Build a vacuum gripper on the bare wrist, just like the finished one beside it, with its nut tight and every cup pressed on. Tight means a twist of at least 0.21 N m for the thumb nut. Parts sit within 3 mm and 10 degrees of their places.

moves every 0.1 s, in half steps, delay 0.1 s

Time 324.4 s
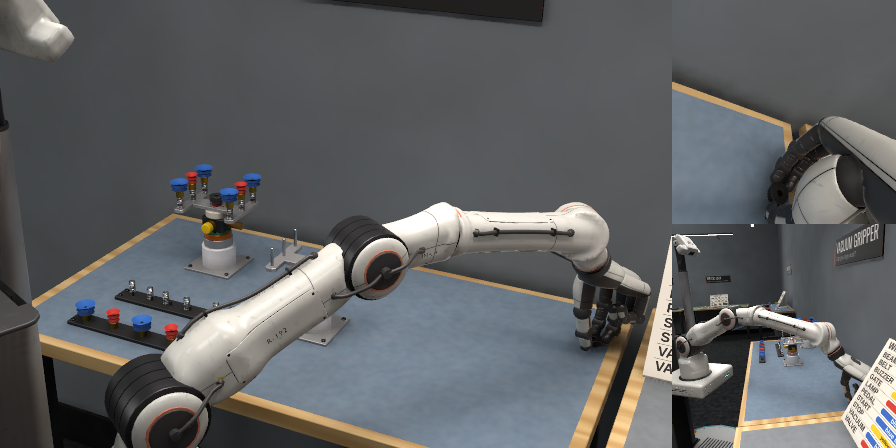C524 R620726629500600500576500565023t521541677i534585678m509586677r486557594l470556585e508650554

R498486498t501512497i499496498r500500496l501501496
R494476499t501511497i499494498m500494498r500500496l501501496
R486466499500498500500r500500496l501501496
R476452500500494500500r500501496
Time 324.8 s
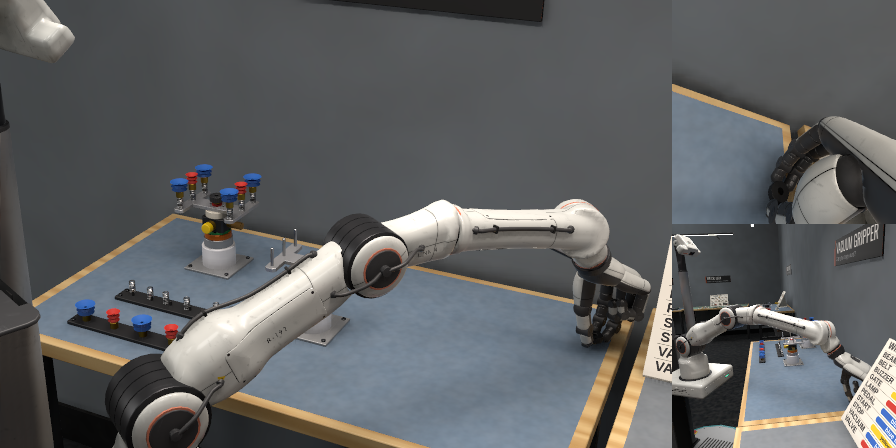C524 R619723629500600500576500565021t522544676i534586678m509586677r486557588l470557580e507648553

R465438500500492500500r500501496l500501497
R460430501500490500500r500501496l500501497
R457430500500490500500
R455432498500490502500r499501496l500501497
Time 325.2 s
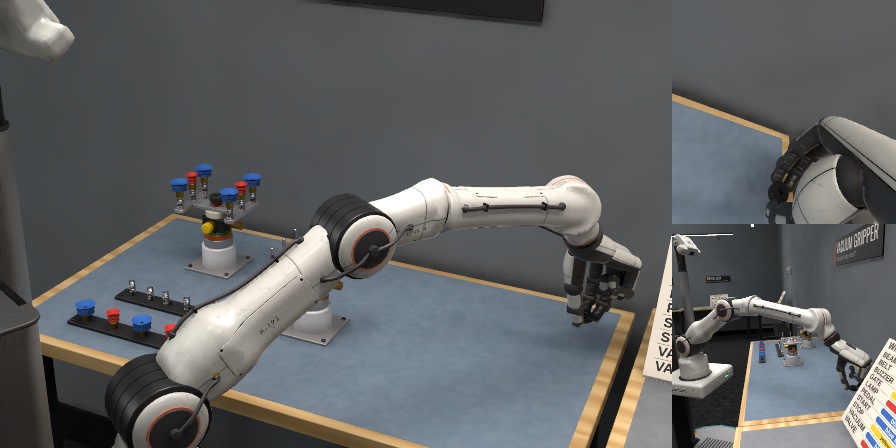C524 R612710630500600500572499570021t522543676i534586678m509585677r486558583l470558575e501637551

R451436497498490502500
R441444499498486502500
R423454504500480502500r500502499l500501499
R414462508500474502500
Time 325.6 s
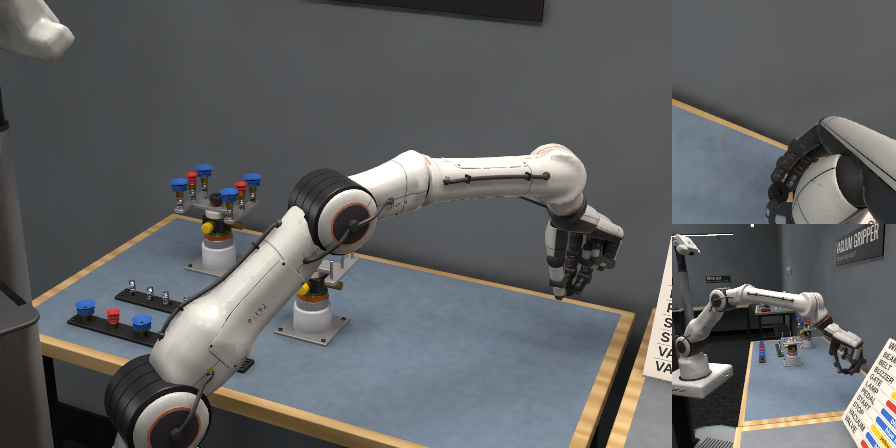C524 R600697630500600500565500576021t522543676i534586678m509585677r486559580l469559573e492626547

R406468509498472502500
R404472510498472502500
R402474508500472502500
R400474509500472502500
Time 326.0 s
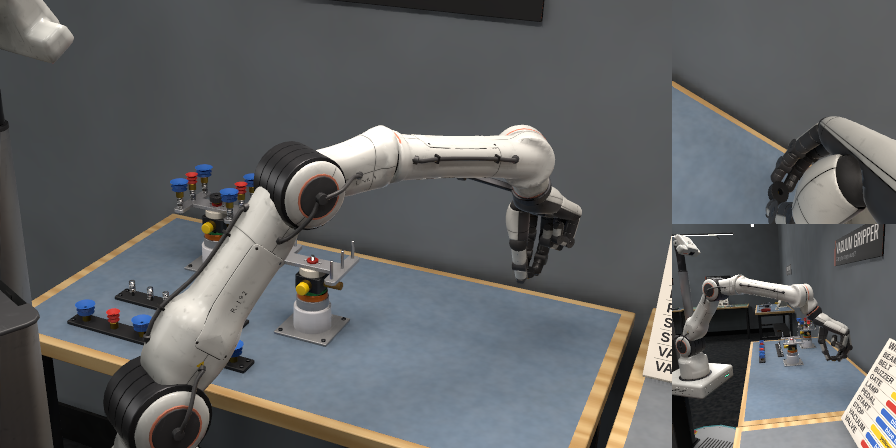C524 R580691632501600500548499588021t522543676i534586678m509585677r486560580l469560573e481616543

R400476509498472502500
R398478509499472504500
R398478509499472504500
R400478509499472504500
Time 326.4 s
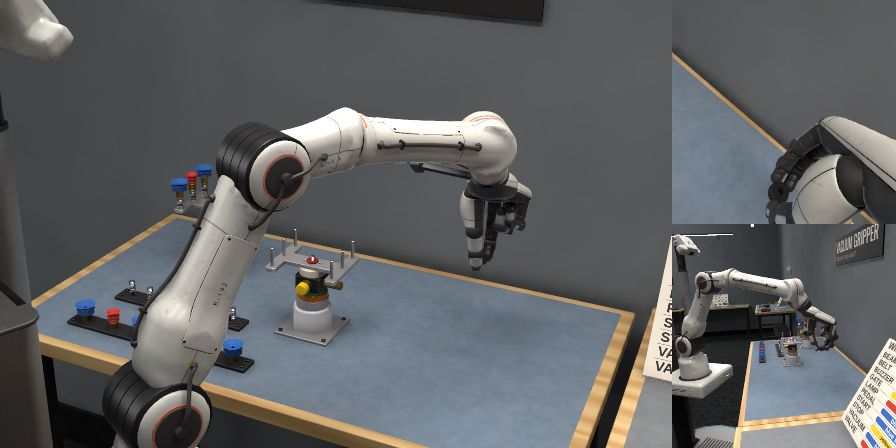C524 R558686635501600500529500596021t522543676i534586678m509585677r486560580l469560573e470609539

R402478508501472504500
R400476511501470504500
R400472511498472502500
R398472511498472502500
